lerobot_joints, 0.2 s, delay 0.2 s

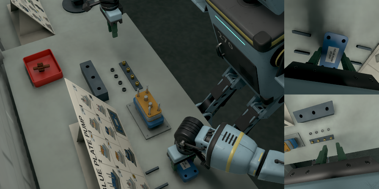R joints 129 56 -92 105 -79 97 49, 481 -295 203, 0 0 -100, 1 -100 0, 28. L joints 105 53 -92 110 82 -83 -31, 464 254 28, 0 0 -100, 100 1 0, 58. Torso joints 429. Base. Camera 775 598 992, -26 -55 -79, -90 44 -1
{"right_j1.pos": 128.8, "right_j2.pos": 55.5, "right_j3.pos": -92.2, "right_j4.pos": 105.0, "right_j5.pos": -79.2, "right_j6.pos": 97.5, "right_j7.pos": 49.4, "right_grip.pos": 26, "left_j1.pos": 105.2, "left_j2.pos": 52.6, "left_j3.pos": -92.2, "left_j4.pos": 110.5, "left_j5.pos": 81.9, "left_j6.pos": -83.2, "left_j7.pos": -30.9, "left_grip.pos": 53, "t1.pos": 429.3, "forward.pos": 0.0, "left.pos": 0.0, "turn_left.pos": 0.0}

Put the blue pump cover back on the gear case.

{"right_j1.pos": 128.7, "right_j2.pos": 55.6, "right_j3.pos": -92.2, "right_j4.pos": 105.0, "right_j5.pos": -79.2, "right_j6.pos": 97.4, "right_j7.pos": 49.4, "right_grip.pos": 26, "left_j1.pos": 110.8, "left_j2.pos": 51.7, "left_j3.pos": -87.5, "left_j4.pos": 112.0, "left_j5.pos": 88.3, "left_j6.pos": -90.7, "left_j7.pos": -29.0, "left_grip.pos": 44, "t1.pos": 429.6, "forward.pos": 0.1, "left.pos": 0.0, "turn_left.pos": 0.0}
